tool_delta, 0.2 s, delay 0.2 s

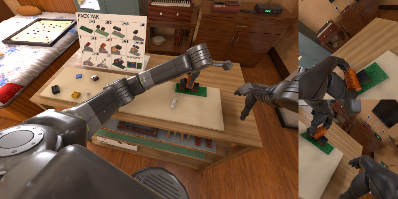R 343 422 277, 0 100 0, 24 0 97, 96, tips 15 -12 123, 21 106 124, 4 106 125, -13 107 122, -28 104 102. L 188 449 445, -1 100 1, -24 0 -97, 59, tips 14 -9 124, 24 -82 125, 6 -82 125, -10 -43 56, -22 -42 51. Base. Head 28 50. Camera 533, -3 81 59, 100 4 0

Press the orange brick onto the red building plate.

R500501500500500500500t500500500 L500500501500500500506t500503500i500496500m500496500r500500500l500500500 B500500500
